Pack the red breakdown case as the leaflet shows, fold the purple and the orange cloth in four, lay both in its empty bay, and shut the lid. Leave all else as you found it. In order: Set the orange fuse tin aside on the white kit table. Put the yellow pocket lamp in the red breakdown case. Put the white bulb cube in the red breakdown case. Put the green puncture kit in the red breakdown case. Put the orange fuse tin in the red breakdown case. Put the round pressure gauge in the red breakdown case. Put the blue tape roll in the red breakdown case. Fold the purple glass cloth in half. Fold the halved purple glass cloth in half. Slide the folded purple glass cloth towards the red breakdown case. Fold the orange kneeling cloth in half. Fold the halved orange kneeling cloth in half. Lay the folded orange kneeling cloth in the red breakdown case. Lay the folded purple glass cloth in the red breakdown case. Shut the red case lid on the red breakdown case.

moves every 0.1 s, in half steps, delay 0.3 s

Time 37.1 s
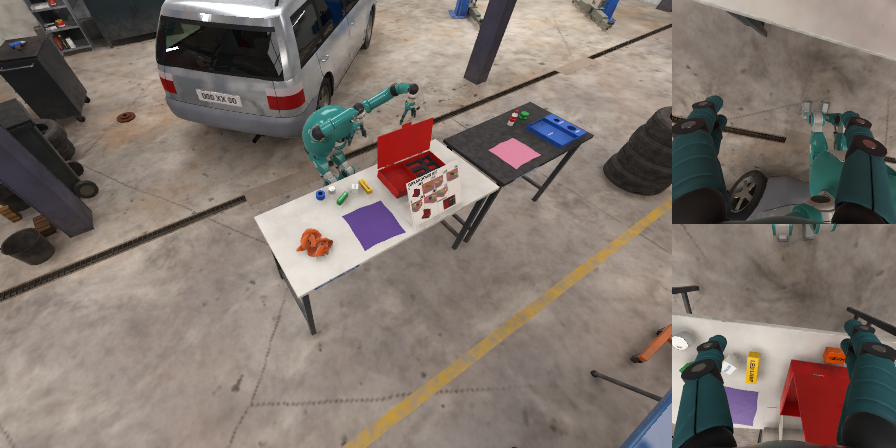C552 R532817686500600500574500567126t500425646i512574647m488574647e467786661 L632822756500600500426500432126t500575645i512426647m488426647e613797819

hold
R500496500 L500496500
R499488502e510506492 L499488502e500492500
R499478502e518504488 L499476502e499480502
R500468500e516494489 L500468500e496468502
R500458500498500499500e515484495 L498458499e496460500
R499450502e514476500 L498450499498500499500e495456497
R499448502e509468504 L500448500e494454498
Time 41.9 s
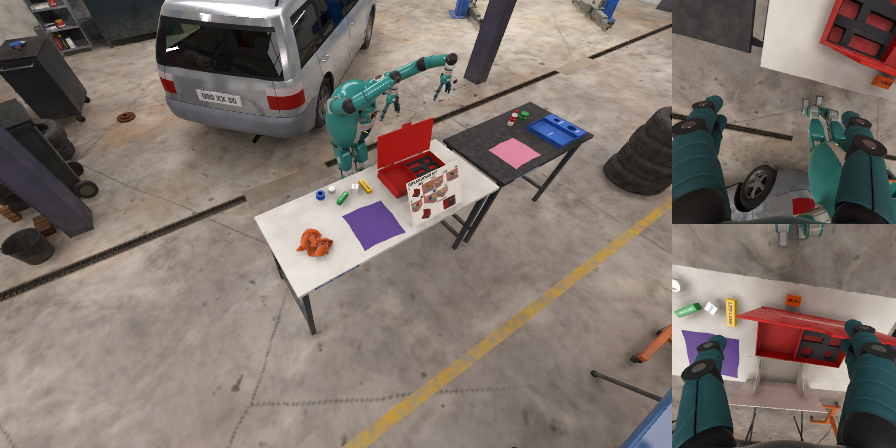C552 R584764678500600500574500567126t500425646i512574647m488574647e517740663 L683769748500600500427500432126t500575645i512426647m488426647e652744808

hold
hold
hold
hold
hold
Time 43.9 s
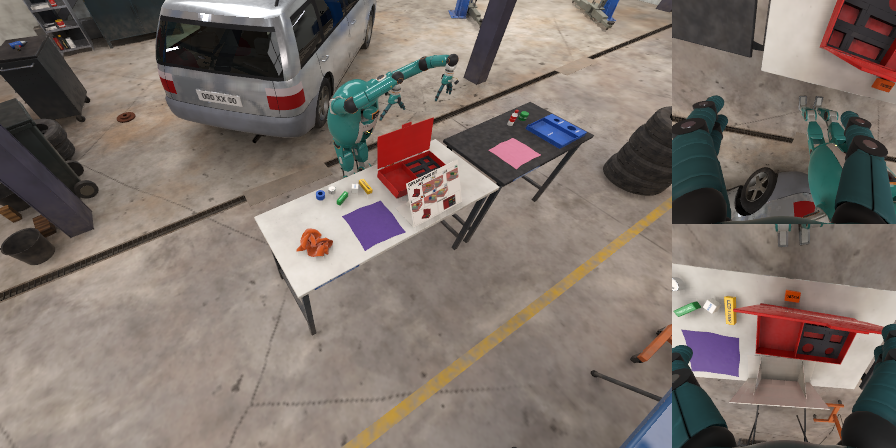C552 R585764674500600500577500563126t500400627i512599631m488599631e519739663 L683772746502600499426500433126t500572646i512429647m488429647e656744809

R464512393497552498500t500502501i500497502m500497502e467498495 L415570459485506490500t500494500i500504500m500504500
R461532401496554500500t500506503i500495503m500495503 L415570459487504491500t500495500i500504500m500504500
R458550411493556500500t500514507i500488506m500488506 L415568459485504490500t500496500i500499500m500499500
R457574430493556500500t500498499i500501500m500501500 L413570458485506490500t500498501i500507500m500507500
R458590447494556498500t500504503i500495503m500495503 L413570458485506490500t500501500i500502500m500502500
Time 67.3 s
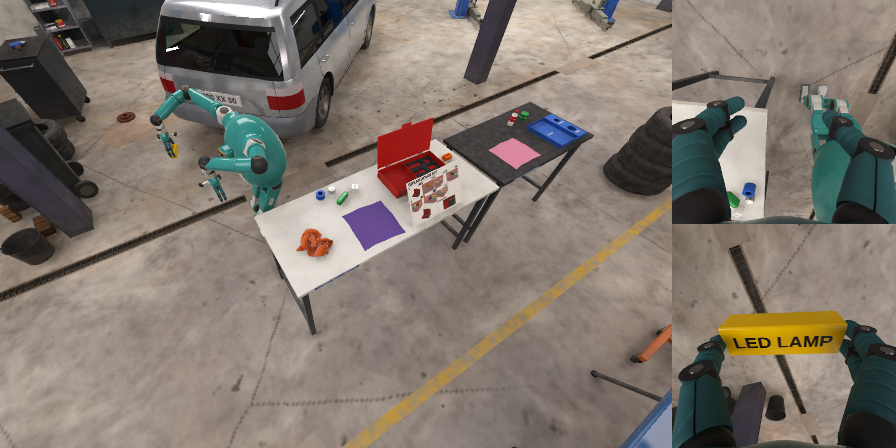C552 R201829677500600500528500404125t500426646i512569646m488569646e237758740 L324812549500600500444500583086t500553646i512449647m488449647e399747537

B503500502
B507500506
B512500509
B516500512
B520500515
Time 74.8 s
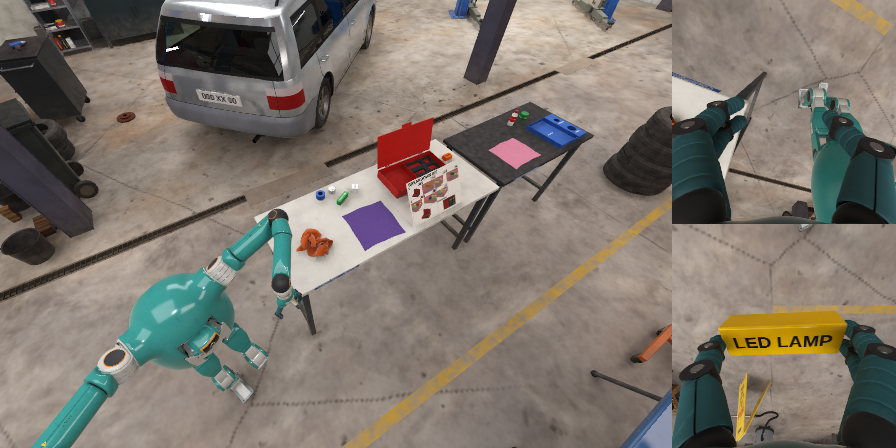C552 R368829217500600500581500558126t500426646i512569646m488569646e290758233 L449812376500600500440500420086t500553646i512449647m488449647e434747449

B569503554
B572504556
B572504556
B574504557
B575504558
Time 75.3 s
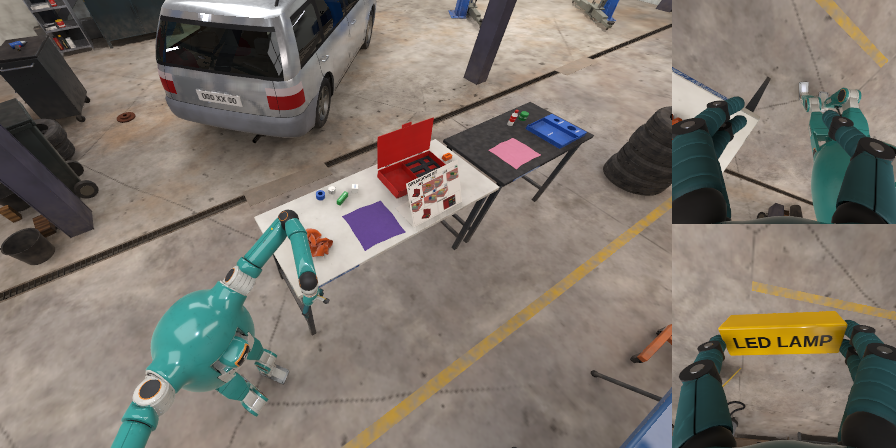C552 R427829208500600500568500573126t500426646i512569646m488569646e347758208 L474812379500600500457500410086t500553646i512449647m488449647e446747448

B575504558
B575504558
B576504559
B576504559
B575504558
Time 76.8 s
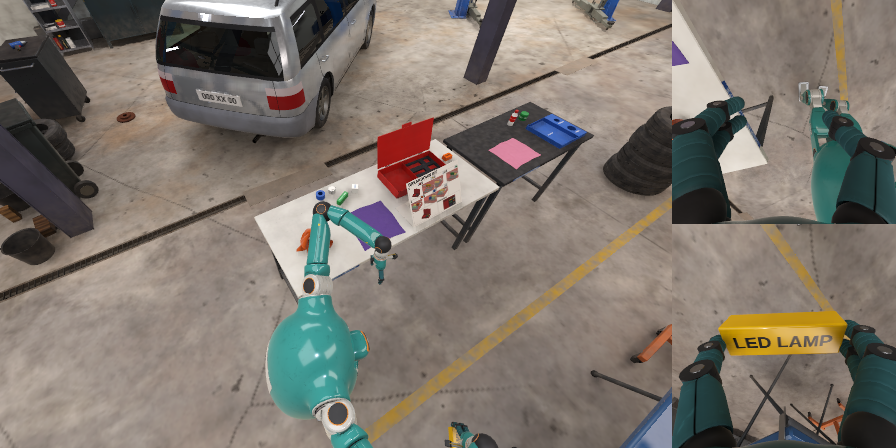C552 R613829256499600500511500599126t500426646i512569646m488569646e549758209 L548812422500600500520500402086t500553646i512449647m488449647e483747460

B556502543
B553502541
B549502538
B546501536
B542501533
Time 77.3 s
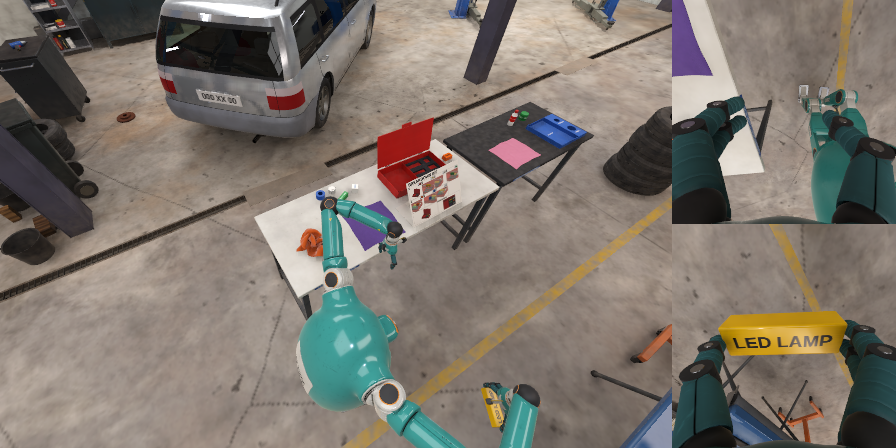C552 R654829289499600500493500600126t500426646i512569646m488569646e600758232 L561812441500600500537500407086t500553646i512449647m488449647e491747467

B539501530
B535501527
B531501524
B527500521
B523500518
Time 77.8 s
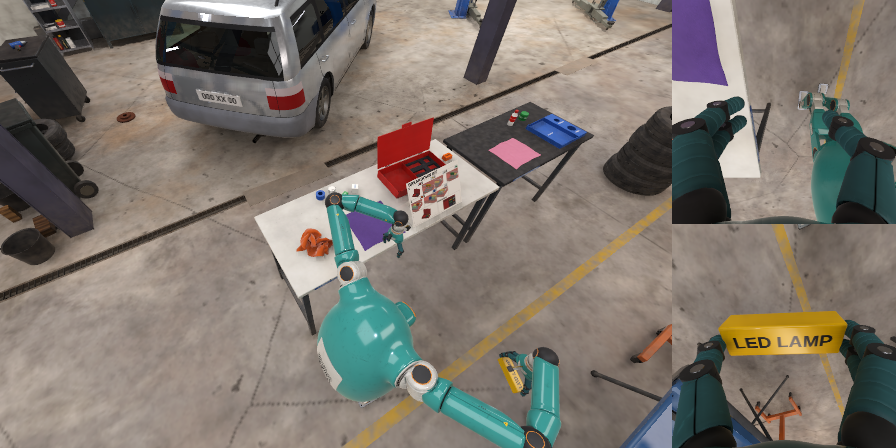C552 R680829317500600500481500598126t500426646i512569646m488569646e635758254 L569812456500600500548500412086t500553646i512449647m488449647e496747473

B519500515
B515500511
B511500508
B506500505
B503500502
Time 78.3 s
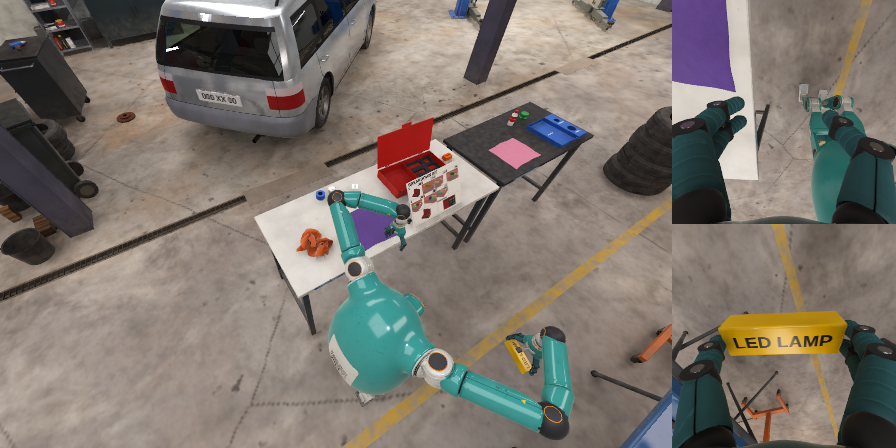C552 R693829334500600500474500596126t500426646i512569646m488569646e654758269 L572812464500600500554500416086t500553646i512449647m488449647e499747477

B507500500
B516500500
B527500500
B538500500
B547500500
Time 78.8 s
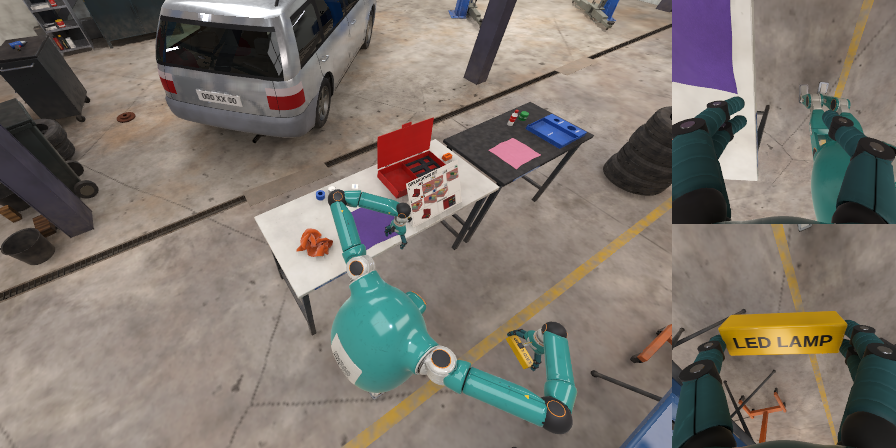C552 R695829337500600500473500596126t500426646i512569646m488569646e659758273 L573811466500600500555500417086t500553646i512449647m488449647e500747478

B554500501
B558500501
B563500500
B566500500
B568500500
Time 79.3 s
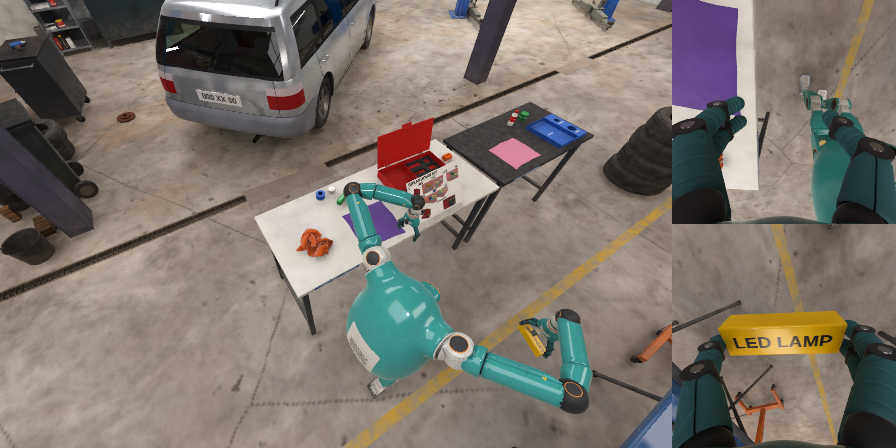C552 R716829351500600500472500596126t500426646i512569646m488569646e677758285 L593812480500600500555500417086t500553646i512449647m488449647e518747490

B567500501
B566500501
B562500500
B557500500
Rt500517505m500485503 B549500500
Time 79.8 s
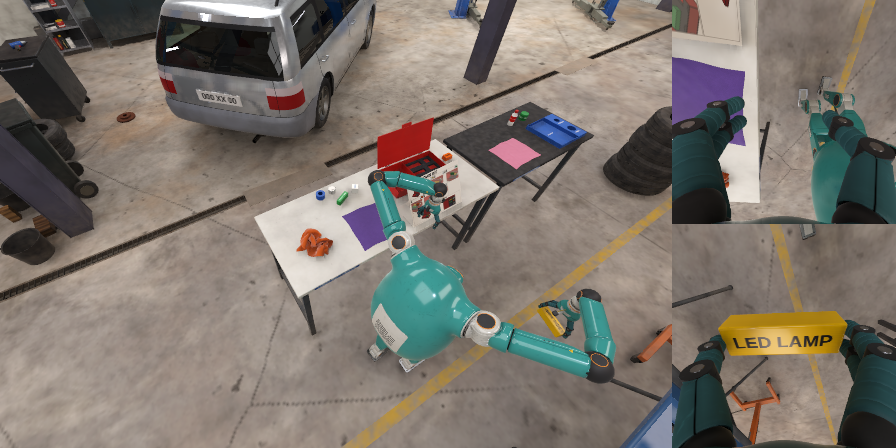C552 R746829372500600500472500596126t500426646i512569646m488569646e706758305 L623812500500600500556500417086t500553646i512449647m488449647e547747510

B541500500
B532500500
B523500501
B513500501
hold
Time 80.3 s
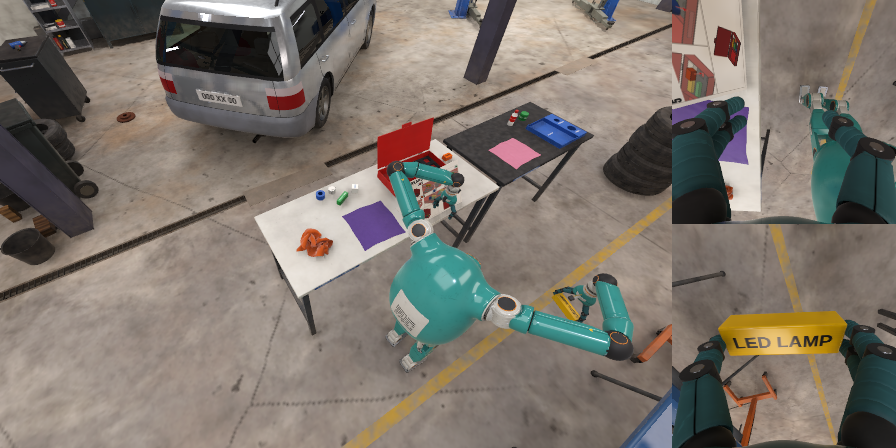C552 R769829387500600500472500596125t500426646i512569646m488569646e731758322 L646812516500600500556500417086t500553646i512449647m488449647e571747526

hold
hold
hold
hold
hold
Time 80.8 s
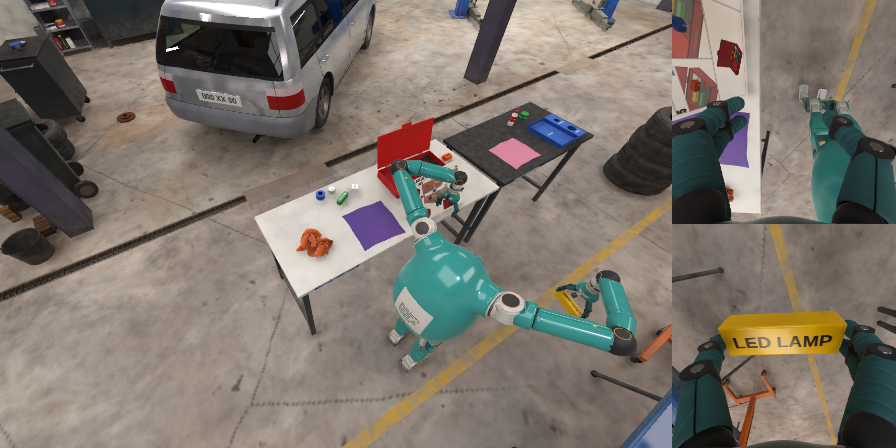C552 R772829390500600500472500596125t500426646i512569646m488569646e736758326 L649812518500600500556500417086t500553646i512449647m488449647e576747530

hold
hold
L500496500500484500500t500493500i500507500m500507500
L500490500500468500500i500511500m500511500
R500500500 L500486500500454500500
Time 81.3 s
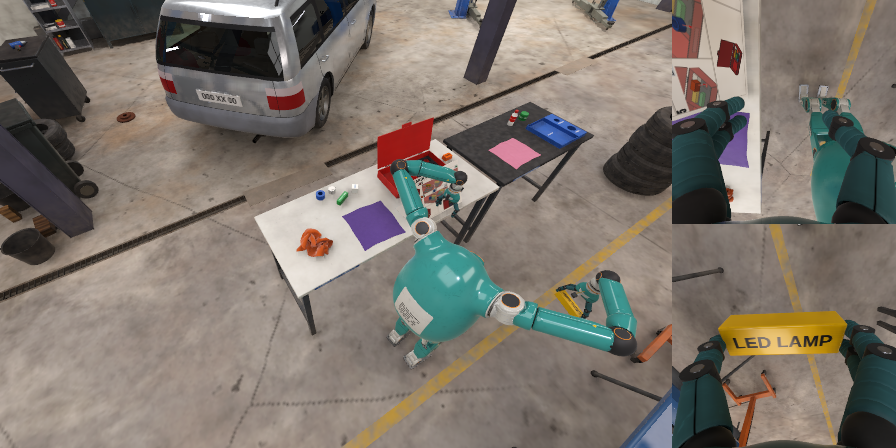C552 R772829390500600500472500596125t500426646i512569646m488569646e736758325 L649812518500600500556500417086t500553646i512449647m488449647e576747530

L500482500500446500500t500496500i500504500m500504500
L498482499500442500500t500502500
L498482499500440500500t500496500i500504500m500504500
L499482502500440500500t500498500i500502500m500501500
L499482502500440500500t500496500
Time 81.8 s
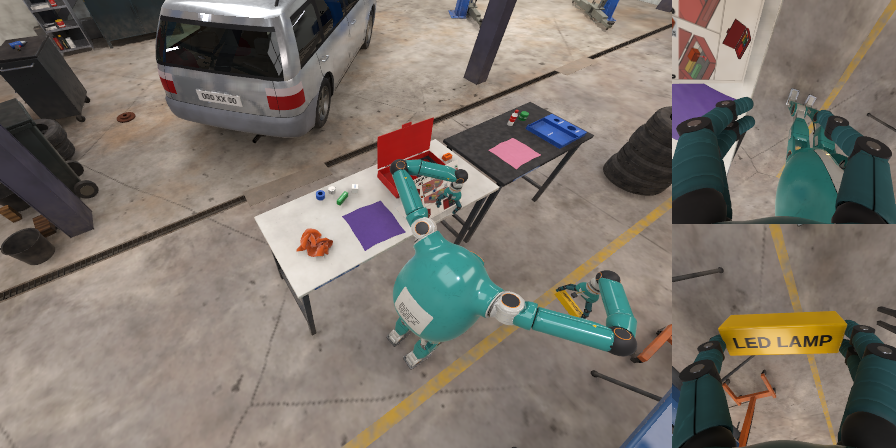C552 R772829390500600500472500596125t500426646i512569646m488569646e736758325 L649808518500600500582500443070t500545646i512459647m488459647e576747530

L500482500500440500500t500497500i500503500m500503500
L500482500500440500500t500491499i500507499m500507499e502488494
L500482500502442501500t500498500i500499500m500500499
L500482500502442501500m500498500
L500482500500440500500t500503500
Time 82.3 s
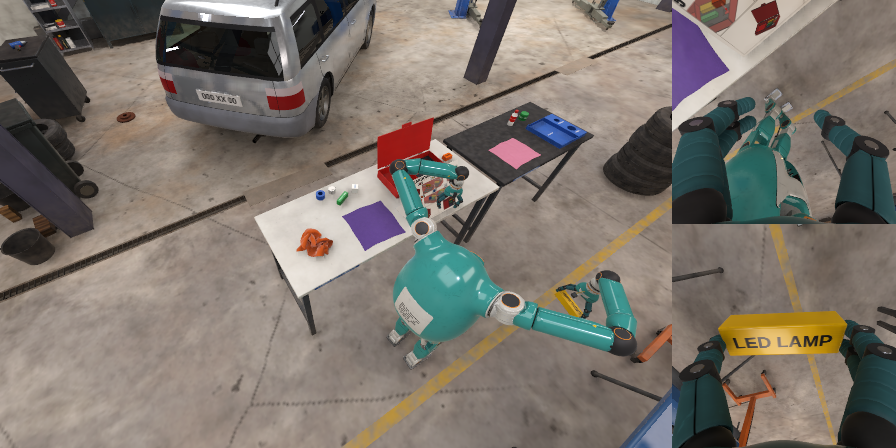C552 R772829390500600500472500596125t500426646i512569646m488569646e736758325 L649804518500600500600500496064t500542646i512461647m488461647e575747529

L500480500500440500500i500498500
L498482499500440500500m500499500
L498482499500440500500
L500482500500440500500
L500482500500440500500
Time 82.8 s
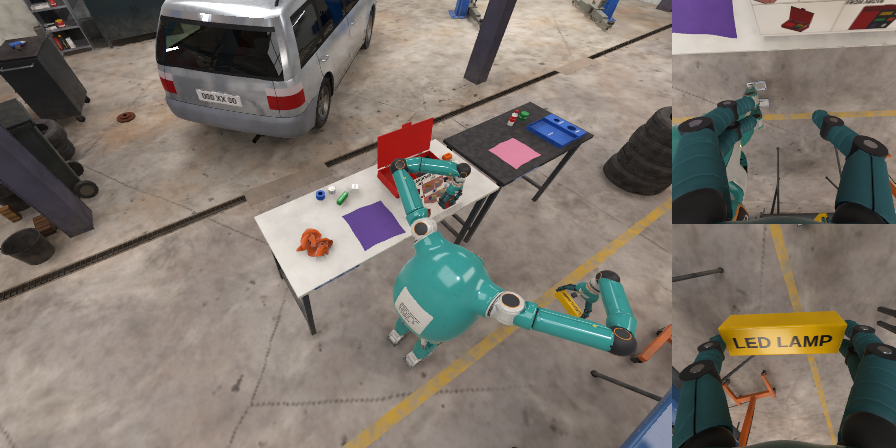C552 R772829390500600500472500596125t500426646i512569646m488569646e736758325 L649798518500600500587500549063t500541645i512460647m488461647e576745528

L500482500500440500500
L499482502500444500500
L499486502500456500500
L500490500500468500500
L500496500500482500500
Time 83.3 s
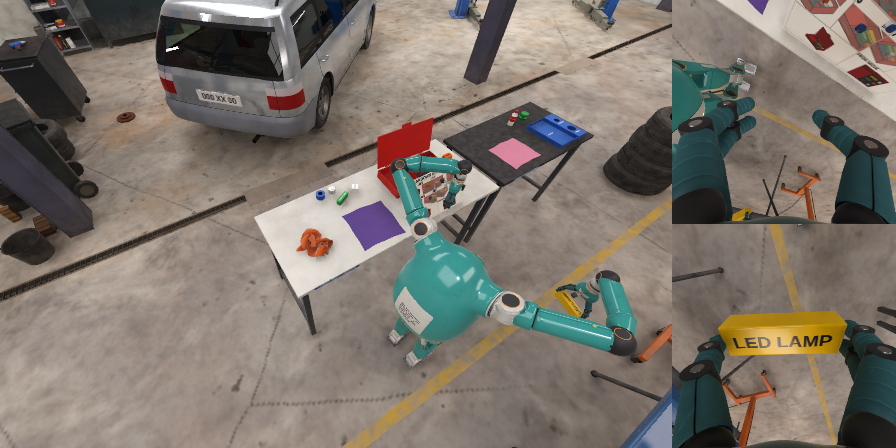C552 R772829390500600500472500596125t500426646i512569646m488569646e736758325 L649794518500600500547500588064t500541645i512460647m488460647e576744528

L500498500500492500500
hold
hold
hold
B501500501
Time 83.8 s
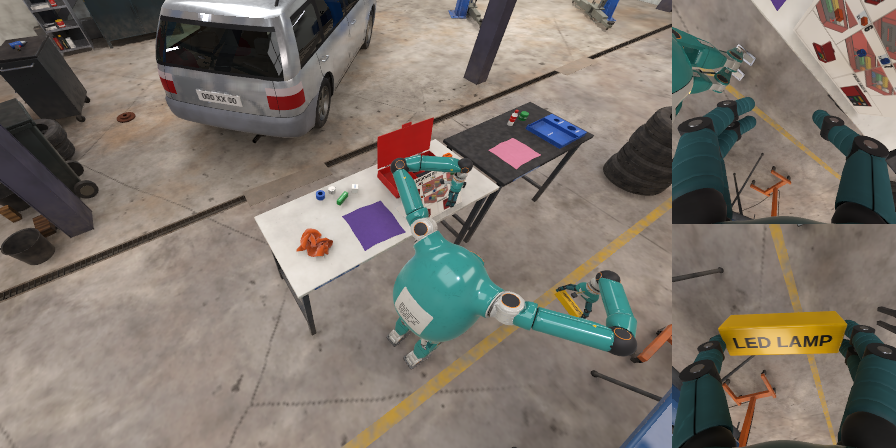C552 R772829390500600500472500596125t500426646i512569646m488569646e736758325 L649792519500600500527500596064t500541645i512460647m488460647e576743528

B503498505
B506496512
B510495518
B514493524
B518491530
B521490536
B525489542
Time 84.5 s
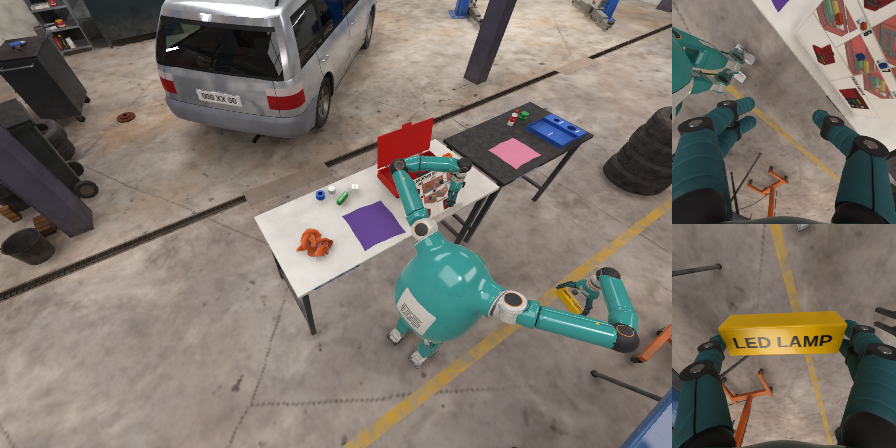C552 R775829395500600500469500595125t500426646i512569646m488569646e741758329 L648792519500600500524500597064t500541645i512460647m488460647e575743527

B528487547
B531486552
B534485557
B536484562
B538483565
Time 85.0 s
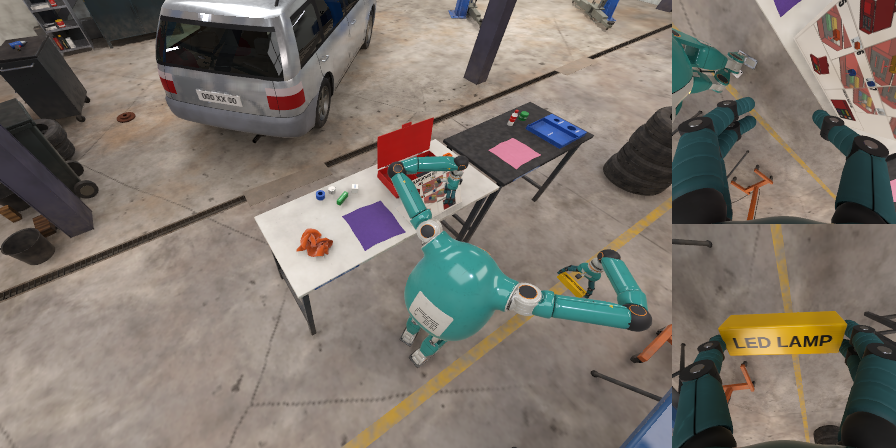C552 R789829418500600500456500590125t500426646i512569646m488569646e764758349 L645792524500600500511500599064t500541645i512460647m488460647e571743520

B541482568
B543481572
B545480577
B547480579
B549479581
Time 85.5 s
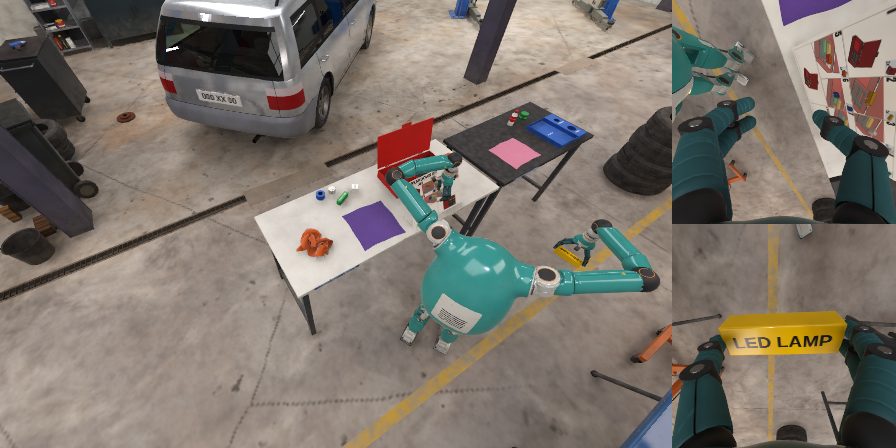C552 R803829461500600500436500577125t500426646i512569646m488569646e795758387 L639792530500600500487500599064t500541645i512460647m488460647e568743509

B550479583
B550479585
B550479585
B551478585
B551478585
